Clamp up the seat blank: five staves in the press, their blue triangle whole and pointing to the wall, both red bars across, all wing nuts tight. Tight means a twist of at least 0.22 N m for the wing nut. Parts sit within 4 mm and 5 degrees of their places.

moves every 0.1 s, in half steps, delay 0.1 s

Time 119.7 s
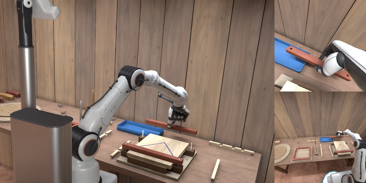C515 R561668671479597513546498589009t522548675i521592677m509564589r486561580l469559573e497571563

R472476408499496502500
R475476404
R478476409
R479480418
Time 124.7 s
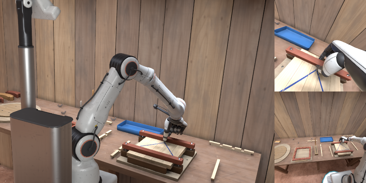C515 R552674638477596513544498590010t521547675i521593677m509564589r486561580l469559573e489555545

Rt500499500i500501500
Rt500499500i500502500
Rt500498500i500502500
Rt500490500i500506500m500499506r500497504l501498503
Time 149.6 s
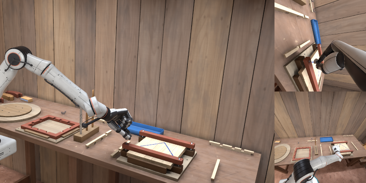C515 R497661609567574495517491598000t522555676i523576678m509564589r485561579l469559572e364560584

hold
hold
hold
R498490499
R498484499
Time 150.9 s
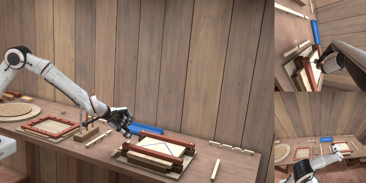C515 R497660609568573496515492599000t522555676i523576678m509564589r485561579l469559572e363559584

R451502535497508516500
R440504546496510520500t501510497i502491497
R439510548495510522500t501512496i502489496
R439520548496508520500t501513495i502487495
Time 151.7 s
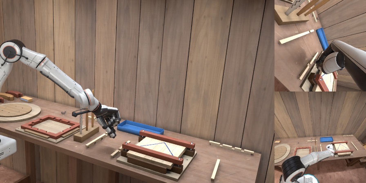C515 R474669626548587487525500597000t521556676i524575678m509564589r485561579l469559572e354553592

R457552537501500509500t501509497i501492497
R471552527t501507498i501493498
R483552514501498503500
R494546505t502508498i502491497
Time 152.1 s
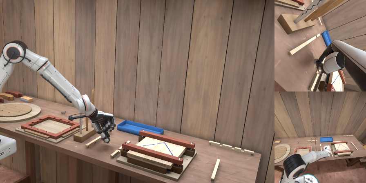C515 R466682633543590488525501597000t521556676i523576678m509564589r485561579l469559572e356555595

R497542501502500501500t501507498i501492497
R498530499t501509497i501491497
R498518499t501508497i501493497
R498506499
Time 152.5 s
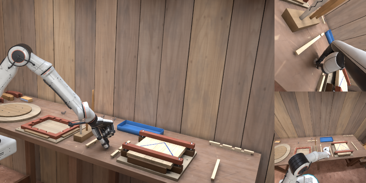C515 R466691634542590489525500597000t521556676i523576678m509564589r485561579l469559572e361559596

hold
R498498499
hold
Rt501505499i501494499
Rt500502500i500498500
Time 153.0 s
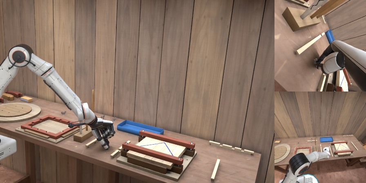C515 R466691634542590489525500597000t521556676i523576678m509564589r485561579l469559572e362559596

Rt500499500i500501500
hold
Rt500498499i500502499
Rt500498500i499503500
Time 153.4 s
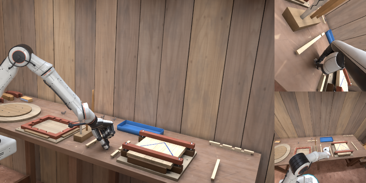C515 R466691634542590489525500597000t521554676i523577678m509564589r485561579l469559572e362559596

Rt500494500i499508500m500499502r500499502l500499502
Rt501492500i499509500m500500503
Rt500494500m500498509r500497508l501497507
Ri499504500m500499506r500498506l501499504
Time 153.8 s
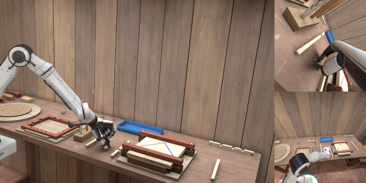C515 R466691634542590489525500597006t521547676i523585678m509564591r485560581l468558574e362559596

Rt500499501m500499510l501498508
Rm499500508r500500503
Rm499500507r500500503l501499506
Rr500500503l501500503
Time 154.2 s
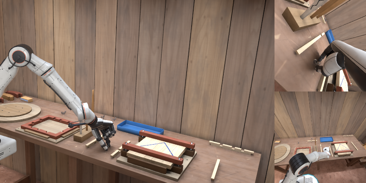C515 R466691634542590489525500597009t521545677i522588678m509562604r485558589l469555583e362559596

Rm500500502r500500503
R500496500503500509500r500500503
R504496499506498521500
R507496498508498530500r500499502
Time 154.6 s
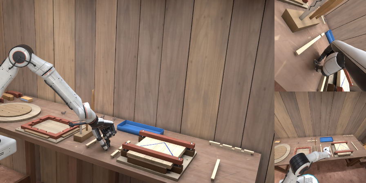C515 R466691634536593491525500597008t521545677i522588678m509562605r486558593l469556585e364560595

R508496496508500536500
R508496496510500536500
R508498496510498536500
R507498498510498536500
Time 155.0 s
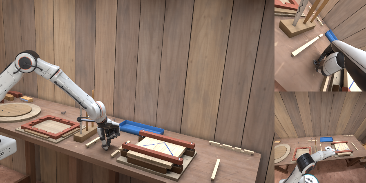C515 R466691634513599496524500597008t521545677i522588678m509562606r486557594l470556585e370565594

R507496498509500538500
R507498498510500536500
R508498496510500536500
R505500497509500532500
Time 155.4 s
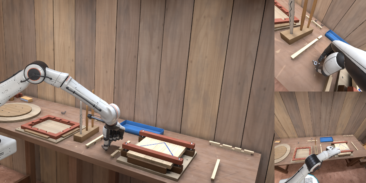C515 R467690634481598504522501597009t521545677i522588678m509562606r486557594l470556585e384582592

R504500499507498525500
R502498501504500514500
hold
hold
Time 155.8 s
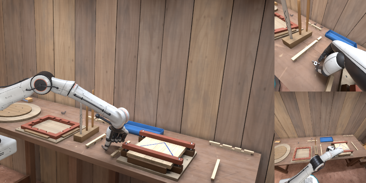C515 R467690634470595506522501597008t521545677i522588678m509562606r486557594l470556585e389590591

hold
Rt500504500i500498501
Rt500506500i500496501
Rt500506500i500495500
Rt500505500i501493500
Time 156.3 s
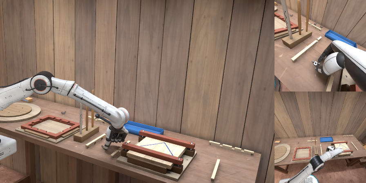C515 R467690634470595507522500597005t521548677i522586679m509562606r486557594l470556585e389590591

Rt500505500i501493500
Rt500505500i501494500
Rt500505500i501493500
Rt500505500i501496500
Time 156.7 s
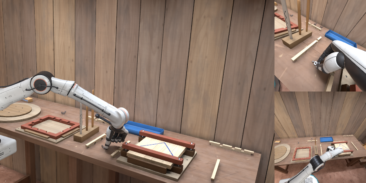C515 R467690634470595507522500597000t521554677i523578679m509562606r486557594l470556585e389590591

Rt500507497i501492497m500500498r500500499l501500499
Rt501514495i502485494m500499495r500500496l501500496
Rt502519492i503480491
Rm500500495r500500496l501501496
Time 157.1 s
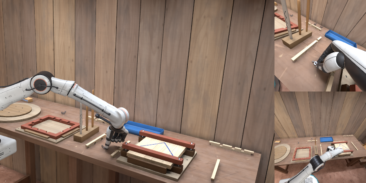C515 R467690634470595506522500597000t521556677i523576679m509562604r486557592l470556583e389590591

Rt502519493m500500495r500500496l501501496
Rr500501496
Rm500500496r500501496l500501497
R498496499m500500496r500501496l500501497
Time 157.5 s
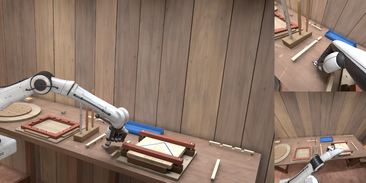C515 R467690634470595507522500597000t521557676i523576678m509561597r486557587l470557578e389590591

R498480499
R498460499m500500496r500501496l500501497
R497442501
R497438501i503481493m500501497r500501497l500501497
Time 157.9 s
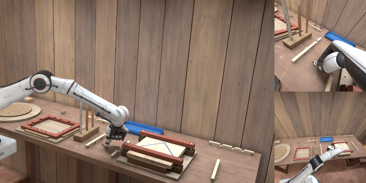C515 R467686634470595507522500597000t521557676i523576678m509562593r486558583l469558575e388588591

R497460501m500502498r499502498l500501498
hold
hold
Rm500501499r500502499
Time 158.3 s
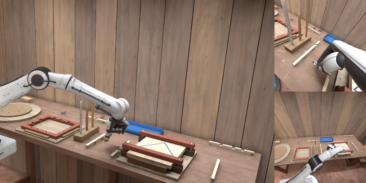C515 R467678634470595507523500597000t521557676i523576678m509564590r486560580l469559572e386585591

hold
R504494493500506500500
R514486481500516500500
R524480470502528501500
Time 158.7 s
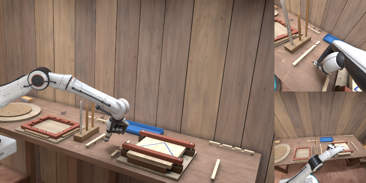C515 R468678633470595507526501597000t521557676i523576678m509565589r486561579l469559572e385584590

R527478467503534499500
R527478467501536498500
R524480470499536497500
R523480472499536497500
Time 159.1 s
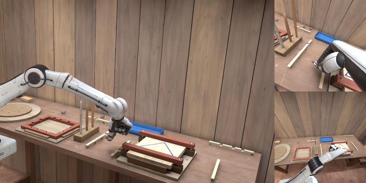C515 R475674626472595516549500587000t521557676i523576678m509565589r486561579l469559572e382579586

R522480471499536497500
R522480469499538497500
R522482471501538498500
R523482474501536498500
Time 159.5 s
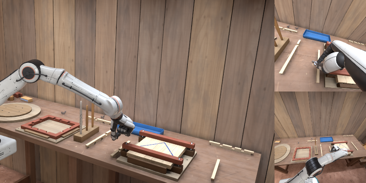C515 R480670621477595521569500572000t521557676i523576678m509565589r486561579l469559572e378574584

R523480472499536497500
R524478470499538497500
R522478469499538497500
R522480469498536499500
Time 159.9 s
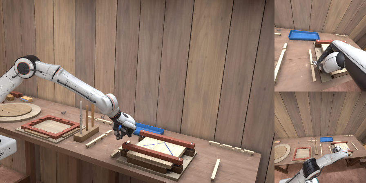C515 R486666615484595528587500550000t521557676i523576678m509565589r486561579l469559572e373569583

R527478468498536499500
R528486469497530497500
R528498471497518497500
R522508477
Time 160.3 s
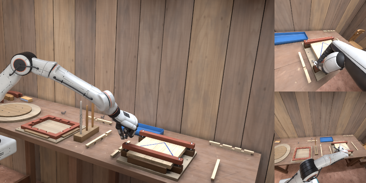C515 R493663607493595530597500524000t521557676i523576678m509565589r486561579l469559572e371566582

hold
hold
R497496501
hold
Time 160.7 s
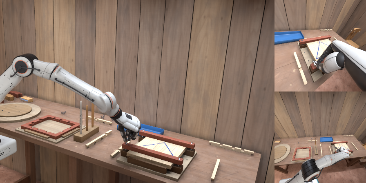C515 R496664605493595530597500523000t521557676i523576678m509565589r486561579l469559572e372568582

R498500499500502500500
hold
R499500502
R500502500
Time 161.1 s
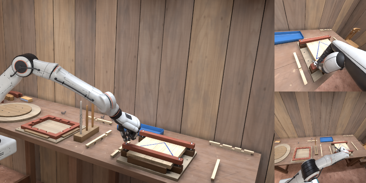C515 R496664605493595530597500522000t521557676i523576678m509565589r486561579l469559572e372567582

R498504499t503518494
R498506499
R498508499
R497508501
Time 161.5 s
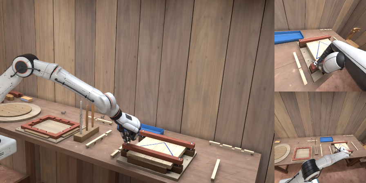C515 R496665605494595530597500522000t521557676i523576678m509565589r486561579l469559572e373568582

R497506501
R497506501
R498504499502508501500
R494506498502522501500
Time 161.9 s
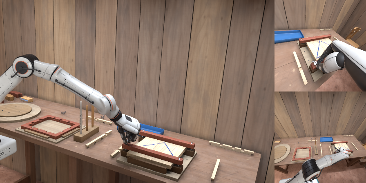C515 R496667605494595530597499522000t521556677i523575678m509565589r486561579l469559572e373568582

R492504500500530500500
R489506501498536499500
R489506501497536501500
R489506501497538501500
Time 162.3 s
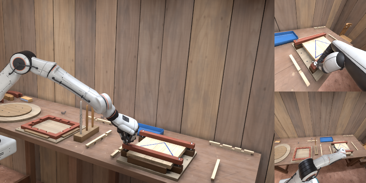C515 R495667605500595532600499502000t521556677i523575678m509565589r486561579l469559572e369564584

R489506501497534501500
R489506501497530501500
R491506501498528499500
R491506503498524499500
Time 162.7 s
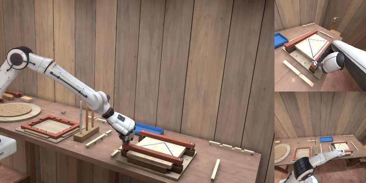C515 R494667605508595531596500474000t521556677i523575678m509565589r486561579l469559572e363559588

R491504503497520501500
R495498503497512501500
R497494501
R497490501t504519493
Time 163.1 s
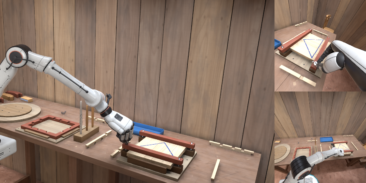C515 R493667605512595529593500462000t521556676i523575678m509565589r486561579l469559572e362559590

R497486501
hold
hold
R498486506494500505500t503513496i502486495
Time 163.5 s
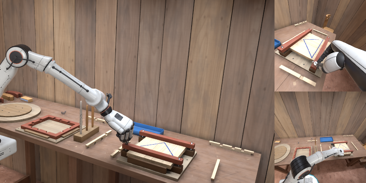C515 R493667605511595528593500462000t521557676i523576678m509565589r486561579l469559572e362558590

R496486511486500510500t501504499i501496499
R493488515483500514500t500499500i500500499
R493492515483500514500t501497500i500500499
R494498513483498514500t500496500i500499499
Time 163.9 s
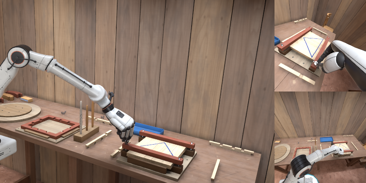C515 R493665606506598521593503462000t520558676i523579679m509565589r486561579l469559572e363559592

R492502512481498515500t500496500i500500499
R492504512481500515500t500494500i499504499m500500503r500499502l500499502
R492506512483500514500t501489500i499509498m500498506r500498506l501498505
Rt501485500i499515498m500498511r500498505l502496506
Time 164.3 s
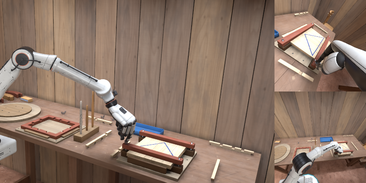C515 R492665608496600508592506462000t520553676i522583679m509565590r486561579l469559572e366562596

R496502501497500503500t500483501i499520498m500499506r500498509l501498507
Ri499519499m500497506r500499506
Ri500506501m500499505r500500505l500500504
Ri500497502m500500506r500500503
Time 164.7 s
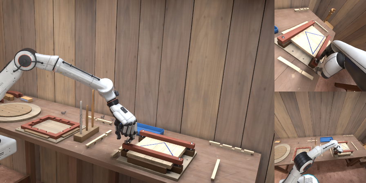C515 R491666609492600503592508462027t521535677i521604676m509562599r486558589l469556580e367564598

Rt501500500r500500503l500500502
R491498495i500496500l501500502
R479498485499498502500r500499502l501500502
R466498487
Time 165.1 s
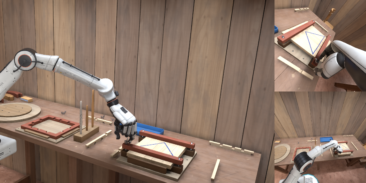C515 R491666609492600503592508462028t521533677i521602678m509562605r486558592l469556583e367563598

R453498498
R453498517
R468498534i500497500
R490500545i500496500
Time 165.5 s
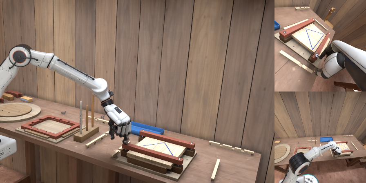C515 R482666609492600503592508463028t521533677i521603678m509562605r486557594l470556584e360558598

R514500544
R534500533i501496500
R546500512
R546500487
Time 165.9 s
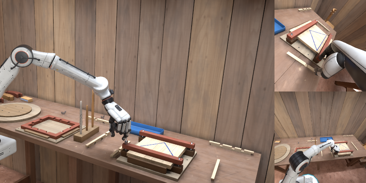C515 R484666616492600503592509462026t521533677i521598678m509562605r486557594l470556584e363561600

R532500464i500503500
R511500451i499504500
R488498452i499505501
R466496462i499505501
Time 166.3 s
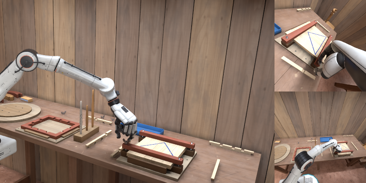C515 R491666610491600503592509463026t521533677i522598678m509562605r486557594l470556584e367564598

R450496480i499502500
R452498506
R463500530
R484500545i500496499
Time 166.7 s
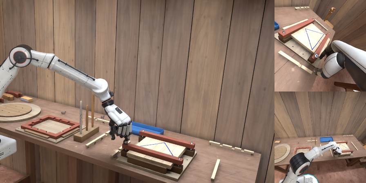C515 R483666607492600503592509463029t521533677i521604679m509562605r486557594l470556584e362559597

R507502550i500495499
R529500541i501495500
R543500522i501496500
R545500495
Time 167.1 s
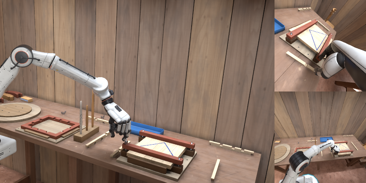C515 R484666616492600503592509462026t521533677i521598677m509562605r486557594l470556584e363561600

R537502470
R519500453i500503501
R497498449i500504501
R471496458i499504501
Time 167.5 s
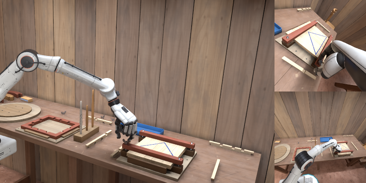C515 R492667612491600503592510463025t521533677i522597678m509562605r486557594l470556584e369565599

R452496472i499503500
R450496499
R457496524
R474498542i500497499
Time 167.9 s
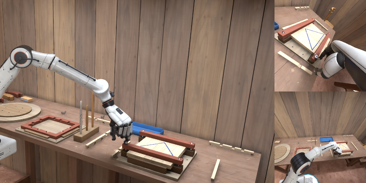C515 R484666607492600503592509463029t521533677i521604679m509562605r486557594l470556584e362559596

R499498550i500495499
R525500541i500495499
R542500528i501496500
R547500504
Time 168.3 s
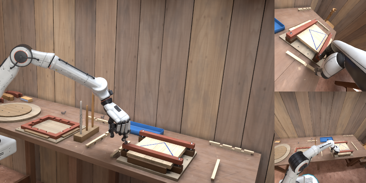C515 R484666616492600503592509462026t521533677i521598677m509562605r486557594l470556584e365562601

R542500480
R525498460i500504501
R503496449
R479496454i499505501
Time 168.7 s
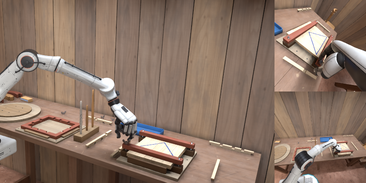C515 R492667613491600503592510463025t521533677i522596678m509562605r486557594l470556584e369565600

R458496466i498504500
R450496491
R452498514
R468498536i500497499
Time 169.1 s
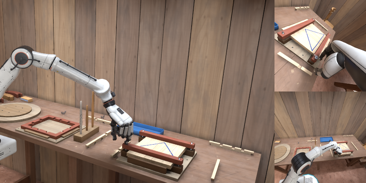C515 R484666607492600503592509463029t521533677i521604678m509562605r486557594l470556584e361559597

R488500551i500495499
R513500546
R534498533i501495500
R545498510
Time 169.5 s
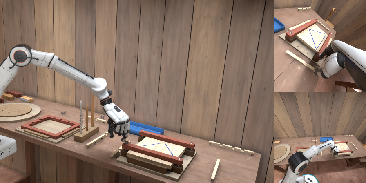C515 R483666616492600503592509462027t521533677i520599677m509562605r486557594l470556584e364561600

R546500487
R532500466i500503501
R509500452i500505501
R494498458i500505501
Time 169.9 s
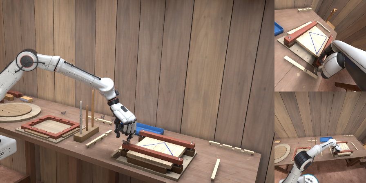C515 R491667613491600503592510463025t521533677i522596678m509562605r486557594l470556584e368565599

R493496475i499505501
Ri499503500
hold
Ri499500499
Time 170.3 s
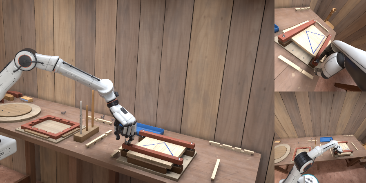C515 R491667609491600503592509463028t521533677i522602679m509562605r486557594l470556584e367564598

R500488500t500507500
R501468503t500508500
R489456507t500505499i500494499m500500499r500500499
R462460513t501509497i502487498m500500496r500500496l500500497
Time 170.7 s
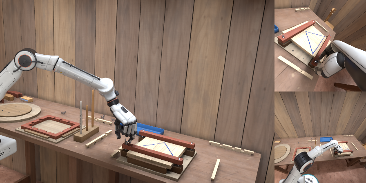C515 R491662609492600503592509463021t522540677i521602678m509562605r486557594l470556584e366562598

R433476521t501515495i502481496m500499495l501500496
R412490527t499501501i499500501m499500502r500500501l500500501
R396502532i499501502
R391508533t499494503
